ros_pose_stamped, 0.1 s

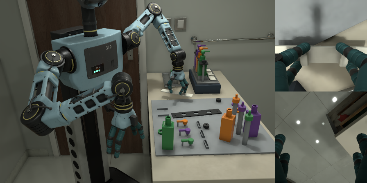R 470 -231 187, 0 0 -100, 0 100 0, 112, tips 19 -66 131, 19 66 131, -19 66 131, -19 -66 131. L 243 455 63, 0 0 -100, -98 -20 0, 40, tips 19 31 130, 19 -25 130, -19 -42 132, -19 52 131. Base. Camera 987 -733 720, -61 67 -43, 76 65 -4
right_pose: {position: {x: 0.4704, y: -0.2309, z: 0.1869}, orientation: {x: 0.000, y: -1.000, z: 0.000, w: 0.001}}
right_gripper: {position: 0.1117}
right_thumb: {thumb_x: 0.0186, thumb_y: -0.0659, thumb_z: 0.1312}
right_index: {index_x: 0.0186, index_y: 0.0657, index_z: 0.1312}
right_middle: {middle_x: -0.0186, middle_y: 0.0657, middle_z: 0.1312}
right_ring: {ring_x: -0.0186, ring_y: -0.0657, ring_z: 0.1312}
left_pose: {position: {x: 0.2432, y: 0.4549, z: 0.0634}, orientation: {x: -0.776, y: 0.631, z: -0.002, w: 0.000}}
left_gripper: {position: 0.0399}
left_thumb: {thumb_x: 0.0189, thumb_y: 0.0310, thumb_z: 0.1305}
left_index: {index_x: 0.0186, index_y: -0.0251, index_z: 0.1301}
left_middle: {middle_x: -0.0186, middle_y: -0.0420, middle_z: 0.1315}
left_ring: {ring_x: -0.0186, ring_y: 0.0521, ring_z: 0.1309}
base: {forward: 0.0000, left: 0.0000, turn_left: 0.000}

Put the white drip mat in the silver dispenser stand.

right_pose: {position: {x: 0.4704, y: -0.2311, z: 0.1869}, orientation: {x: 0.000, y: -1.000, z: 0.000, w: 0.001}}
left_pose: {position: {x: 0.2254, y: 0.4607, z: 0.0667}, orientation: {x: -0.709, y: 0.705, z: -0.002, w: 0.000}}
left_gripper: {position: 0.0251}
left_thumb: {thumb_x: 0.0185, thumb_y: 0.0307, thumb_z: 0.1301}
left_index: {index_x: 0.0186, index_y: -0.0199, index_z: 0.1290}
left_middle: {middle_x: -0.0186, middle_y: -0.0192, middle_z: 0.1290}
left_ring: {ring_x: -0.0186, ring_y: 0.0227, ring_z: 0.1303}
base: {forward: -0.0002, left: 0.0000, turn_left: 0.000}
